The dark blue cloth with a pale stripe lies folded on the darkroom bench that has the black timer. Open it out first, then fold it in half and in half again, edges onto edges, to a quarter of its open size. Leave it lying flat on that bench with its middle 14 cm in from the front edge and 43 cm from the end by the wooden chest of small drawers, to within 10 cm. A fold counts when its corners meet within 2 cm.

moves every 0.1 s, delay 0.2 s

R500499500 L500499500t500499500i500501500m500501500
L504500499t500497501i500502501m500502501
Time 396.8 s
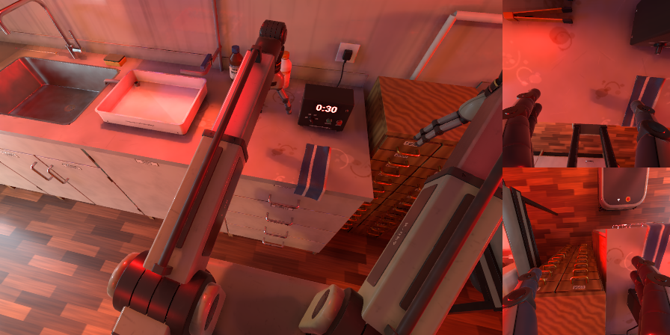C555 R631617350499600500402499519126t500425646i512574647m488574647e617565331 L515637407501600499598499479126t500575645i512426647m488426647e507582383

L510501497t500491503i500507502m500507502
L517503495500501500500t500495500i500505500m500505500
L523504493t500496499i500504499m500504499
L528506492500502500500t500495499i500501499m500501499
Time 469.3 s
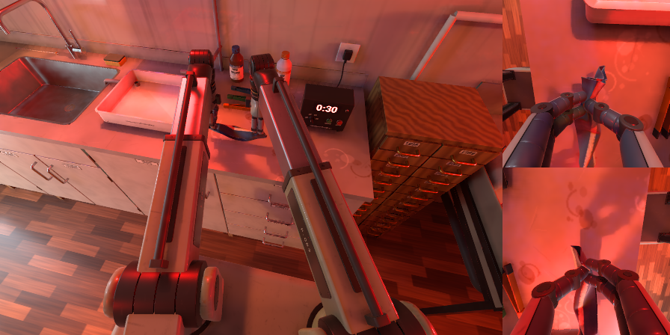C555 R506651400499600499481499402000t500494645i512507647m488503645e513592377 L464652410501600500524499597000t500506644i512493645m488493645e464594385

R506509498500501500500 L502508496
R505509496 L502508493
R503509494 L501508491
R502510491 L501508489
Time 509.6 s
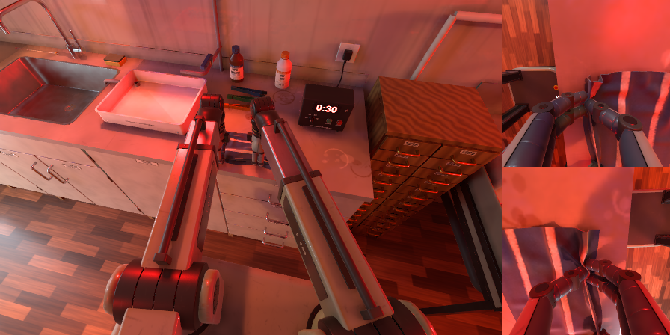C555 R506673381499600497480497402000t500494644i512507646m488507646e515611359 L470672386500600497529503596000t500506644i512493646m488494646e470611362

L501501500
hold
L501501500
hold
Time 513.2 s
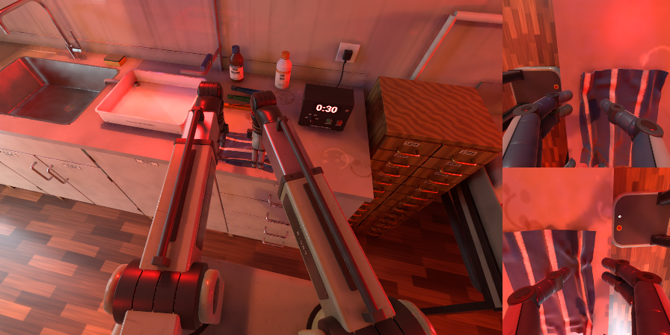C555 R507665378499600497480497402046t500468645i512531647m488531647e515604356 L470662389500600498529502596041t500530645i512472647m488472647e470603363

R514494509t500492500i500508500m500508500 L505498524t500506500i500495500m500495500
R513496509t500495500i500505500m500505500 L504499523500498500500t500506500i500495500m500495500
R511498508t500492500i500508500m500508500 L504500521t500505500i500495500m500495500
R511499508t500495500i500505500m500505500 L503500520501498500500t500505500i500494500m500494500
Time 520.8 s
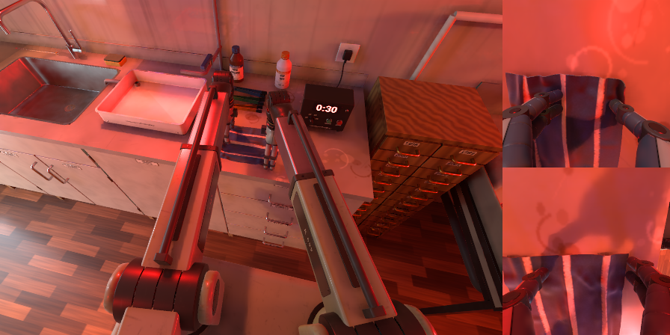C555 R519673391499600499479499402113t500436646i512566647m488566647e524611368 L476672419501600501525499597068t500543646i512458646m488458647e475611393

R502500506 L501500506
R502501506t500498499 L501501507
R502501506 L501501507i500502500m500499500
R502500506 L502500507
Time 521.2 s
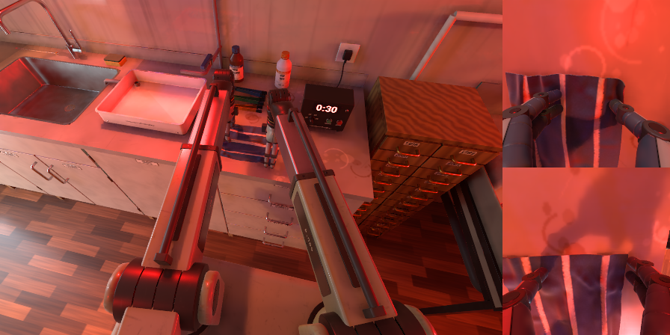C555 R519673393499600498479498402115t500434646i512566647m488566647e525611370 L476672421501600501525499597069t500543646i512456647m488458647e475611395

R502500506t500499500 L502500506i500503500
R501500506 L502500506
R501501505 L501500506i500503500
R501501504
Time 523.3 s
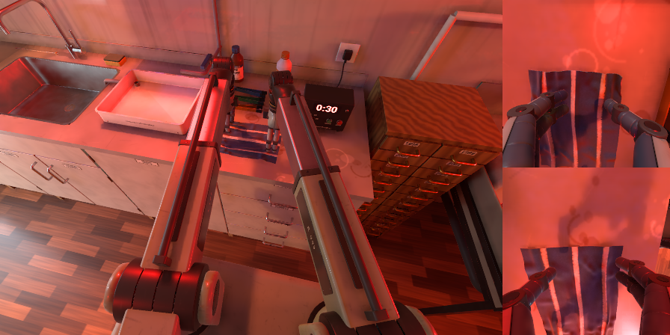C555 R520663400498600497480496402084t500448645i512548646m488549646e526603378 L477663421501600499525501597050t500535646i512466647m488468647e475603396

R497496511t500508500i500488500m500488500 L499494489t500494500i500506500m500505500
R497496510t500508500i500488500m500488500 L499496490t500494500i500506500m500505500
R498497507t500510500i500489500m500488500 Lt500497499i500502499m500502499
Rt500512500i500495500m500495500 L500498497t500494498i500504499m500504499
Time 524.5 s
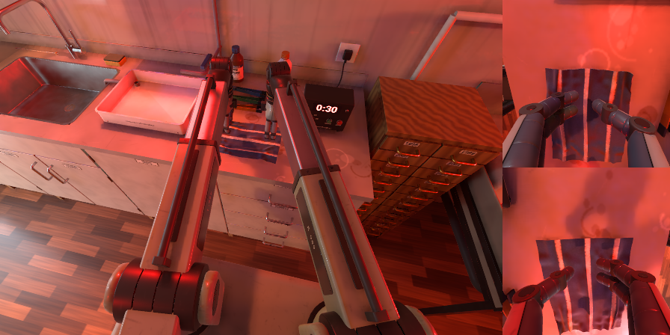C555 R518661406498600496480496402030t500475646i512522646m488522646e524601384 L476660415501600499525501597020t500518643i512481645m488480645e475601391

hold
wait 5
L498500498t500507500i500493500m500494500
L496502497
L495504496t500517500i500482500m500483500
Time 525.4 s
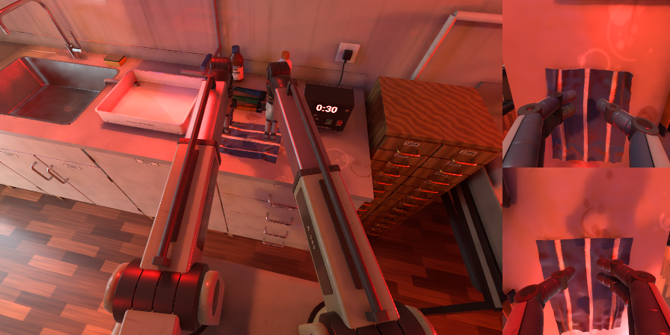C555 R518661406498600496480496402030t500476646i512523647m488523646e524601384 L476660415501600499525501597029t500523645i512478646m488477647e475601391

L494506496501500500500t500505500i500494500m500494500
L494507497t500513500i500486500m500486500
L494508497501500500500t500505500i500495500m500495500
L495509497t500516500i500484500m500484500
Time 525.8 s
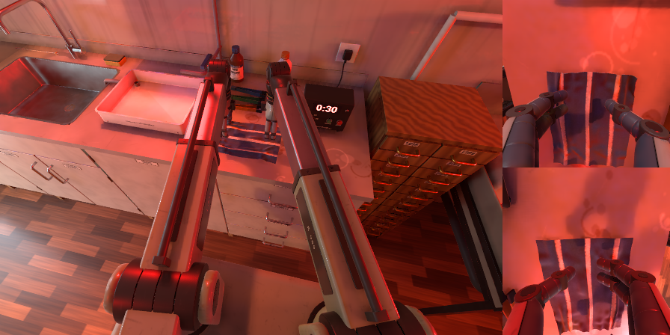C555 R518661406498600496480496402030t500476646i512523647m488523646e524601384 L474662414501600499525500597053t500536645i512465646m488466647e473602389

L496510497t500505500i500495500m500495500
L496510498t500514500i500486500m500485500
L497510498t500505500i500495500m500494500
L498510498t500513500i500487500m500487499
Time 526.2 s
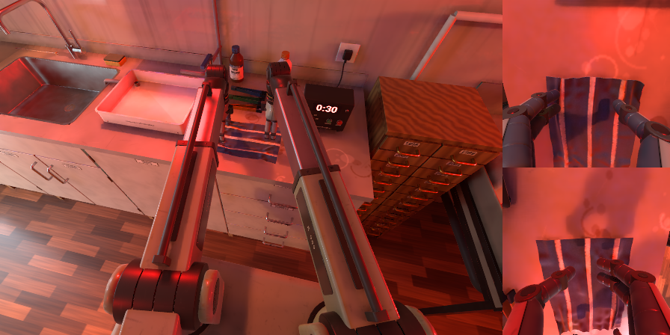C555 R518661406498600496480496402030t500476646i512523647m488523646e524601384 L472665413501600500525500597076t500547645i512454647m488454647e472605388

L498510498t500504500i500495500m500496499
L498509499t500508500i500492500m500492500
L499508499
Lm500496500
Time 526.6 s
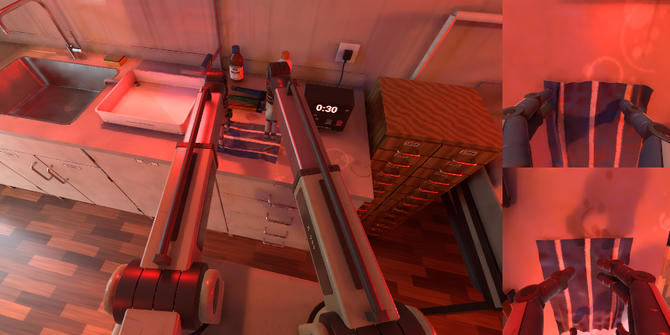C555 R518661406498600496480496402030t500476646i512523647m488523646e524601384 L471669413501600500525500597097t500558646i512443647m488444647e471608387

hold
hold
L500499500
hold
hold
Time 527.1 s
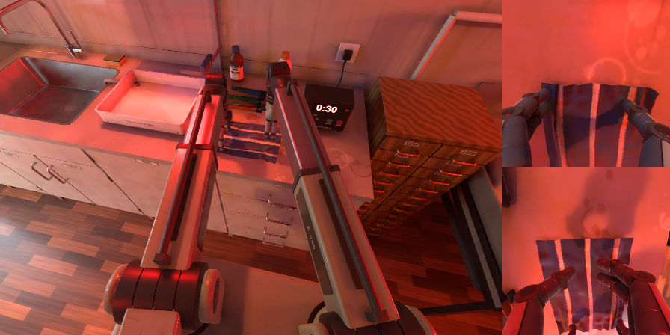C555 R518661406498600496480496402030t500476646i512523647m488523646e524601384 L471671413501600500525500597106t500562646i512439647m488439647e470610387

L500500500
hold
L500501500
L500501499
L500501499
L501501499
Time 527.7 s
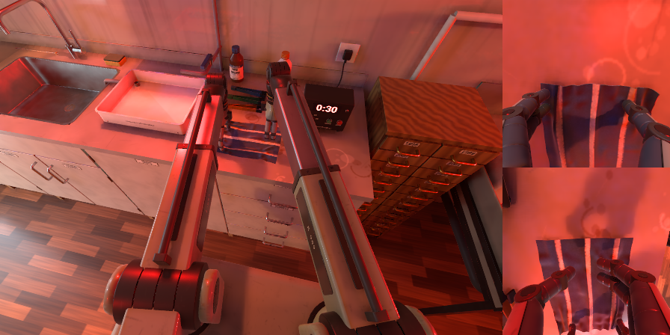C555 R518661406498600496480496402030t500476646i512523647m488523646e524601384 L471672413501600500525500597106t500562646i512439647m488439647e470610387

L501501500
L501501500
L500501500
L500501500
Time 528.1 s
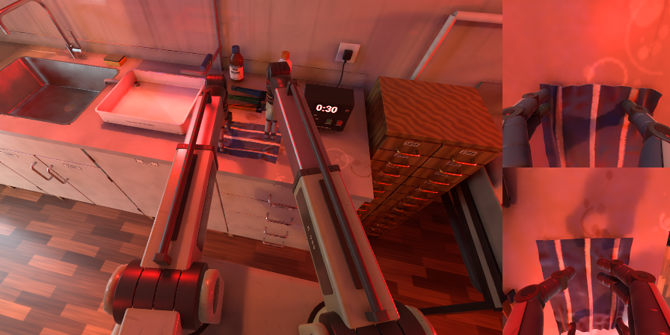C555 R518661406498600496480496402030t500476646i512523647m488523646e524601384 L471672413501600500525500597106t500562646i512439647m488439647e470611387

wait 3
Lt500502500i500498500m500499500
L500501499m500498500
L500501498t500504499i500496499m500496499
L500501497i500496499
L500500497t500505499i500495499m500495499
L500500497i500495500m500496500
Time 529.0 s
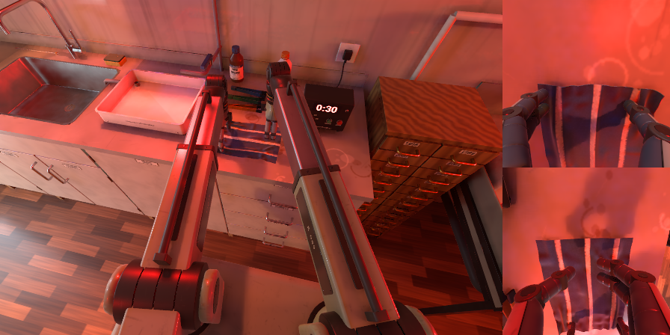C555 R518661406498600496480496402030t500476646i512523647m488523646e524601384 L471673413501600500525500597111t500565645i512437647m488437646e470611387

L500500497t500505500i500495500m500496501
Lt500504500i500496500m500499501
L499500498t500505500i500496500m500498501
L499501498m500498500
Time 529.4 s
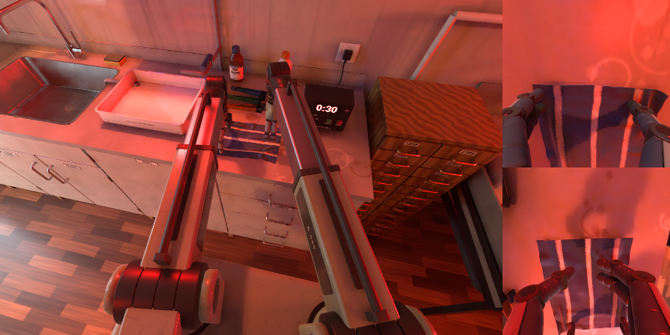C555 R518661406498600496480496402030t500476646i512523647m488523646e524601384 L471673412501600500525500597121t500569645i512431646m488432646e470612386

L499501497t500505499i500497500m500496499
L500501497t500503500i500500501m500495499
L500500497t500501500
Lt500499501i500502501m500494499
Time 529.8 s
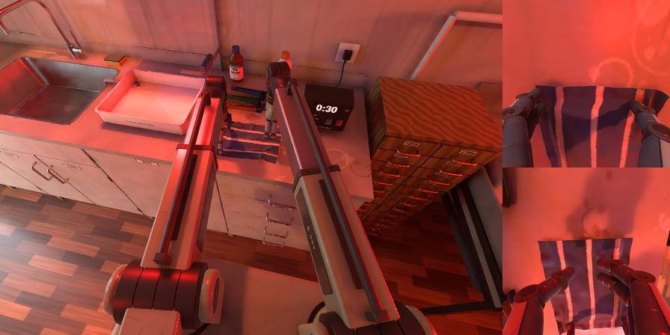C555 R518661406498600497480496402030t500476646i512523647m488523646e524601384 L471673411501600500525500597126t500574645i512427646m488432647e470611386

Li500502500
L500501499t500499501
Lt500498501m500501500
Lm500502500
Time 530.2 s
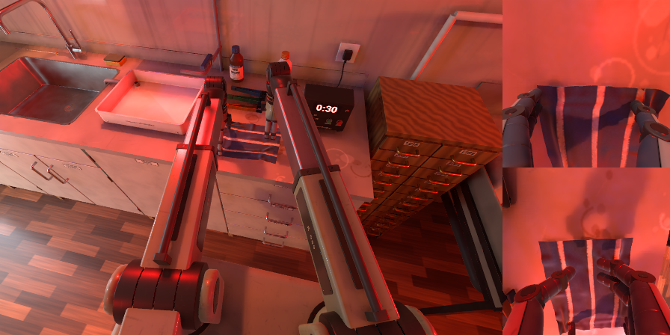C555 R518661406498600496480496402030t500476646i512523647m488523646e524601384 L471673411501600500525500597126t500574645i512428647m488426646e470611385

Lm500503500
hold
Lt500497501
L500499500500500500500m500501501
L500497500m500501501
L500496500
L501493499m500501500
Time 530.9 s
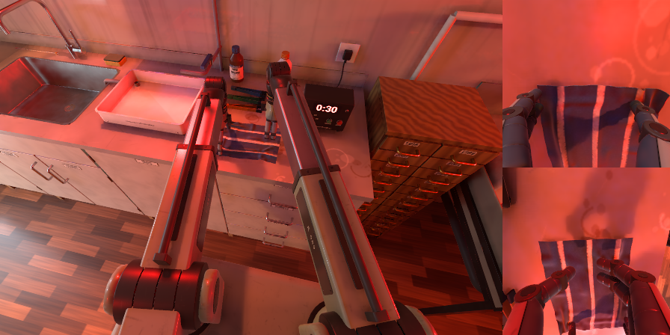C555 R518661406498600496480496402030t500476646i512523647m488523646e524601384 L471672411501600501525499597126t500573646i512428646m488428646e470611385

L501491500t500499500i500502500m500501500
L501490500t500495501i500505501m500504501
L500490500t500494502i500506502m500505502
L501491500500501501500t500501500i500501500m500500499
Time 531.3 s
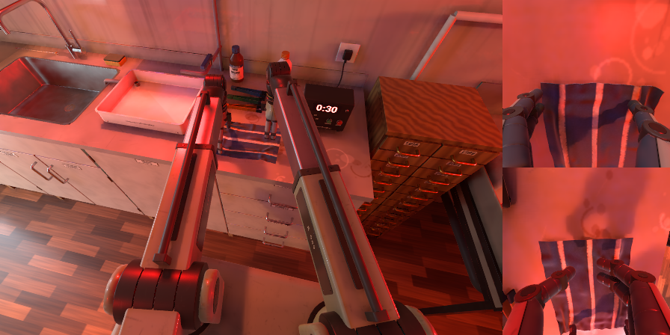C555 R518661406498600496480496402030t500476646i512523647m488523646e524601384 L471670410501600500525499597124t500571646i512430647m488430647e470610384

L501491501t500499500i500502500m500501500
L503491502t500495498i500507499m500506499
L503491502499500500500t500491498i500510499m500510499
L505492503t500491498i500510499m500510499
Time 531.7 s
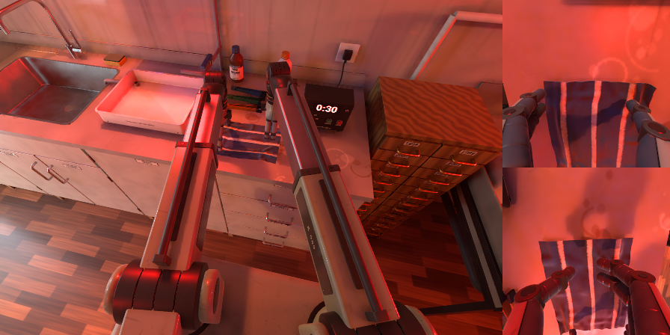C555 R518661406498600496480496402030t500476646i512523647m488523646e524601384 L471667411500600500526500597117t500568647i512434647m488432647e470607385

L506493505t500492499i500511499m500510499
L507493506499500500500t500494500i500512500m500512500
L507494506t500494500i500513500m500512500
L507495506t500493500i500513500m500513500
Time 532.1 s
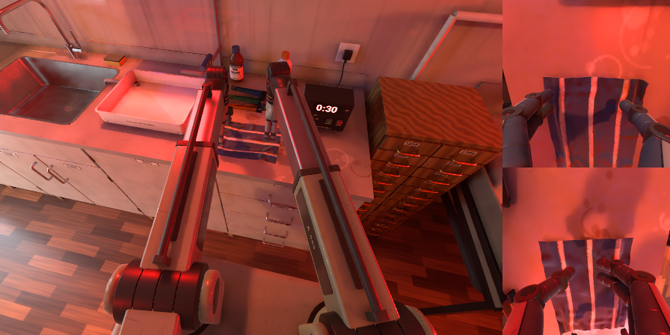C555 R518661406498600496480496402030t500476646i512523647m488523646e524601384 L473665412500600499526500597093t500557645i512448646m488446646e472605387

L506496506t500492500i500512500m500512500
L506496506t500492500i500512500m500512500
L505496504t500491500i500512500m500512500
Lt500491500i500512500m500512500
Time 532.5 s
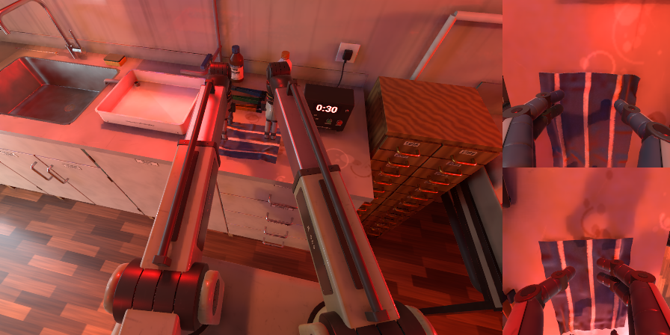C555 R518661406498600496480496402030t500476646i512523647m488523646e524601384 L475663414500600499526501597070t500549645i512462646m488460646e474604389

Lt500490500i500510500m500512500
L500499500t500488500i500505500m500505500
Lt500488500i500503500m500505500
Lt500488500
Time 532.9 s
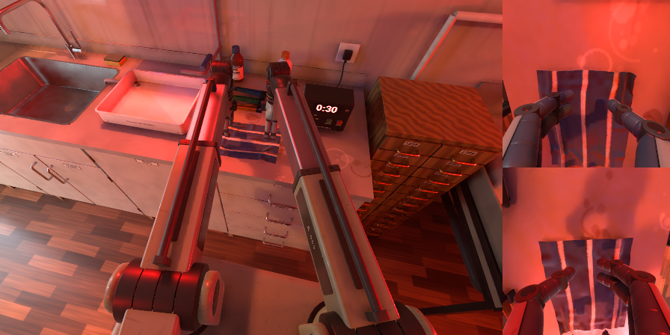C555 R518661406498600496480496402030t500476646i512523647m488523646e524601384 L476663415500600499526501597046t500538645i512475646m488474647e475603391

Lt500499500i500503500m500503500
Lt500497500i500501500m500501500
Lt500498500i500502500m500502500
Lt500493499i500503499m500504499
Lt500499500i500501500m500501500
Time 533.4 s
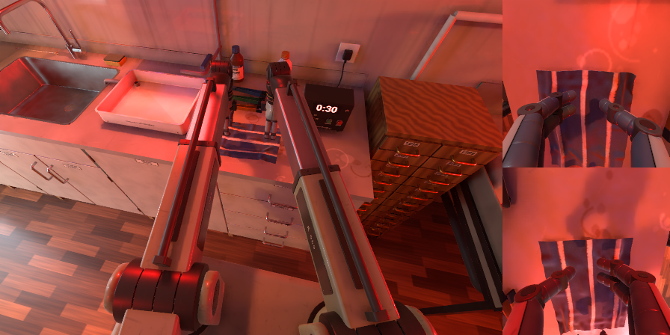C555 R518661406498600496480496402030t500476646i512523647m488523646e524601384 L476663415500600499526501597033t500528645i512478646m488477647e475603391

Lt500499500i500499500m500499500
hold
hold
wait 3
R500501499 L501501500
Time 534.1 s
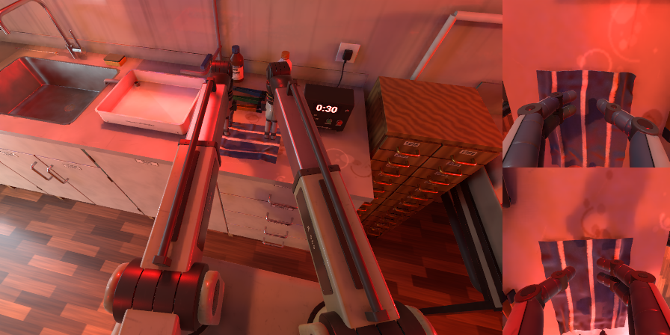C555 R518661406498600496480496402030t500476646i512523647m488523646e524601384 L476663415500600499526501597029t500524645i512478646m488478646e475603391

R500504499 L501503500
R500507499 L501505499
R500509498 L501506499
R500511498 L501508499
R500512498 L501509499
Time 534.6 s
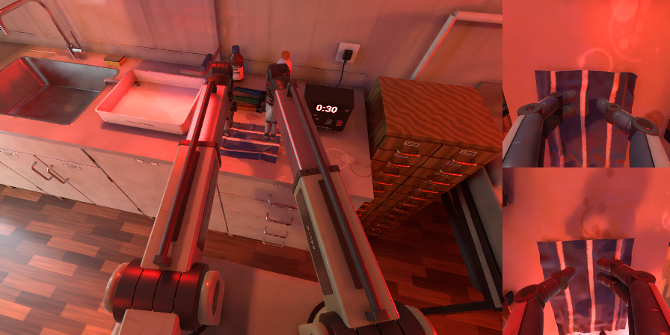C555 R518663406498600497480496402030t500476646i512523647m488523646e524602384 L476664415500600499526501597029t500524645i512478646m488478646e475604391

R500512498 L501509499
R501511497 L501509498
R501511497 L501509498
R500511497 L500508498
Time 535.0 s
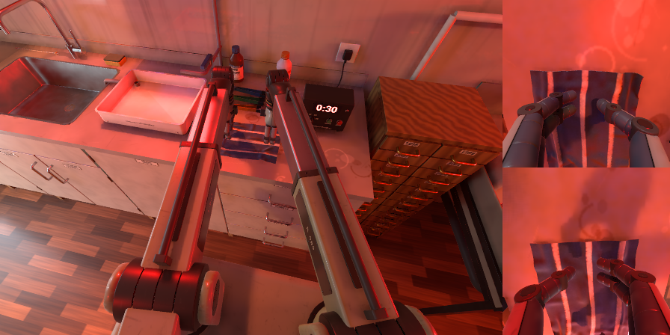C555 R518667406498600496480496402030t500476646i512523647m488523646e524606383 L476668415500600499526501597029t500524645i512478646m488478646e475607390

R500509498 L500506499
R500506498 L500505499
R500503499
hold
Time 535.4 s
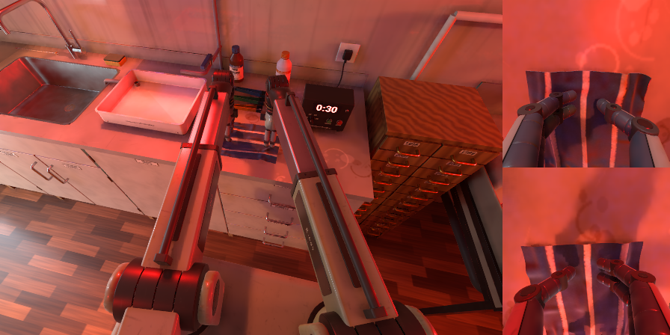C555 R518671405498600496480496402030t500476646i512523647m488523646e524609382 L476671415500600499526501597029t500524645i512478646m488478646e475610390

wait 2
L500500500
R500501500 L500501500
hold
R500502499 L500501499
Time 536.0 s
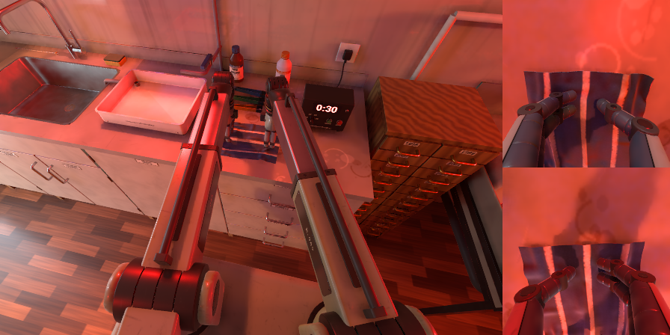C555 R518672405498600496480496402030t500476646i512523647m488523646e524610382 L476672415500600499526501597029t500524645i512478646m488478646e475610390

R501502499 L500501499
R501502499 L500502499
R501502500 L500502500
R500502500
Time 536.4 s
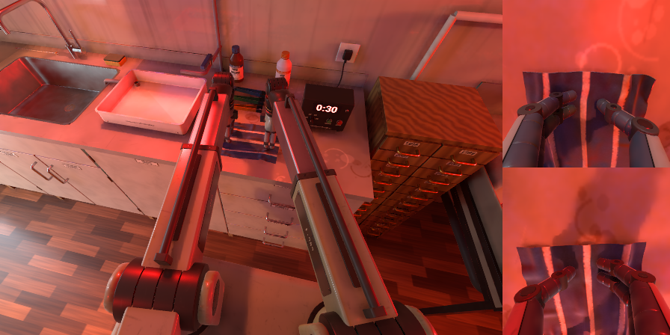C555 R518673405498600497480496402030t500476646i512523647m488523646e524611382 L476672415500600499526501597029t500524645i512478646m488478646e475611390

hold
hold
Lt500500501
hold
hold
L500501500
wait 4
Rt500502500i500498500m500499500 Lt500497500i500501500m500501500
Rt500505499i500496499m500496499 Lt500494498i500504499m500504499
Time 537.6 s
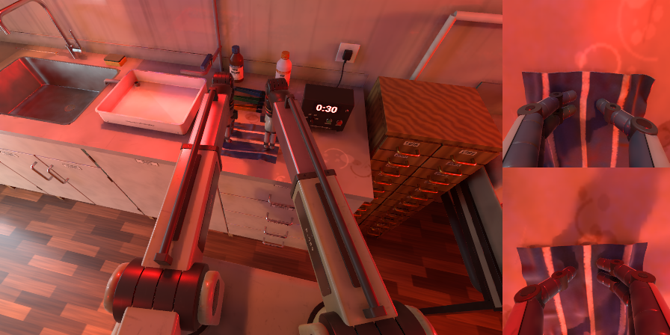C555 R518673405498600497480497402029t500476645i512523647m488523646e524611382 L476672415500600499526500597028t500523646i512478646m488478646e475611390

R500501499t500508498i500494499m500494499 Lt500492498i500506499m500506499
Rt500507498m500494499 Lt500493498
Rt500506499i500495499m500495499 Lt500495499i500504499m500504499
Rt500504499i500496499m500496499 L501500499t500496499i500503499m500504499
R500501500 Lt500498500
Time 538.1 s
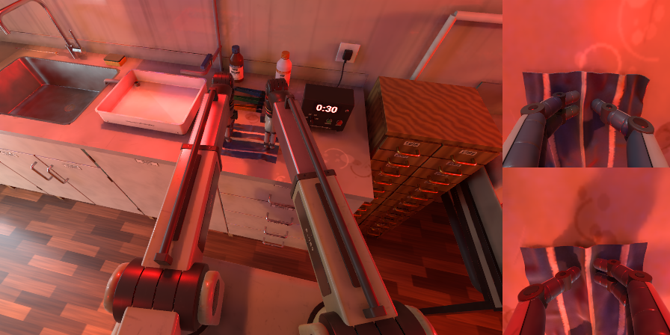C555 R518673405498600497480496402017t500484644i512518646m488517646e524611382 L476673415500600499526501597016t500516644i512483645m488483645e475611390

Rt500501500i500498500 L501501499t500500501i500501500m500501500
R501501500t500499501i500500501m500500501 L500501500t500502501i500500501m500499501
Rt500498502i500501501m500501501 Li500499501
R501502500t500497502 L500501500t500503501i500499501
Lm500498501
R500502500t500498501 Lt500500501i500501500m500501500
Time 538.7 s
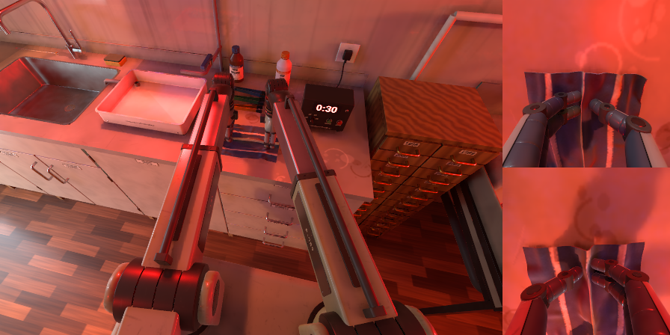C555 R518674405498600497480496402011t500487644i512515645m488515646e524612382 L476673415500600499526501597011t500514643i512485645m488485645e475612390

R500501500 Lt500499500
Rt500501500i500498500m500498500 Lt500497500i500502500m500503500
Rt500503499i500497499m500496499 Lt500497499i500503499
Ri500496499 Lt500497499m500503499
Rt500503499m500497499 Lt500497500i500503500
R501501500t500502500 Lt500498500m500502500
hold
Rt500501500i500499500m500498500 L500501500t500499500i500502500m500502500
